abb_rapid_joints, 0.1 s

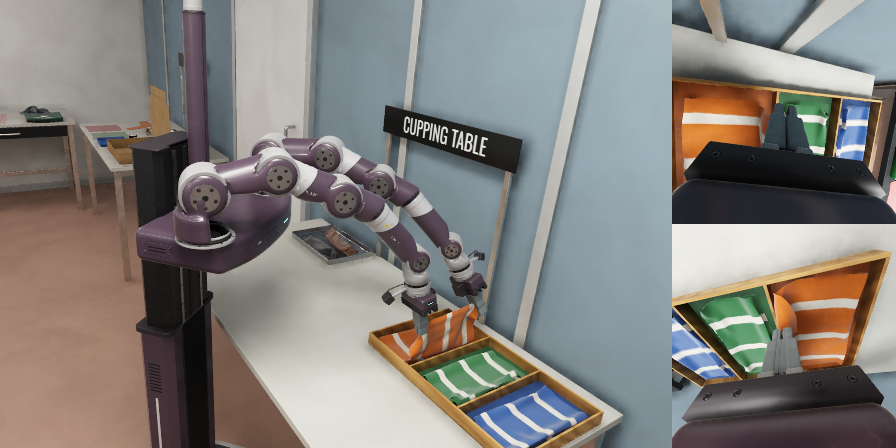R joints -32 76 24 36 0 32 -15, 542 107 129, 17 11 -98, -72 70 -5, 2. L joints 7 86 15 34 -1 15 -140, 695 272 132, 50 7 -87, 64 -70 31, 6. Torso joints 921. Base. Camera 603 -1120 885, -24 90 -36, 96 27 6
T_ROB_R: MoveAbsJ [-31.6,75.8,24.0,36.5,0.2,31.7,-14.7], vmax, fine, tool0;
T_ROB_R: g_MoveTo 1.6;
T_ROB_L: MoveAbsJ [7.3,85.8,14.9,33.8,-0.9,15.3,-140.3], vmax, fine, tool0;
T_ROB_L: g_MoveTo 5.8;
Set_torso [920.6];
Set_base [0.0,0.0,0.0];

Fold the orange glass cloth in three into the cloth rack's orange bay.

T_ROB_R: MoveAbsJ [-32.8,76.7,24.2,36.2,-0.3,30.8,-13.0], vmax, fine, tool0;
T_ROB_R: g_MoveTo 0.0;
T_ROB_L: MoveAbsJ [8.2,85.8,15.9,34.4,-0.9,14.3,-141.3], vmax, fine, tool0;
T_ROB_L: g_MoveTo 1.9;
Set_base [-0.1,0.0,0.0];
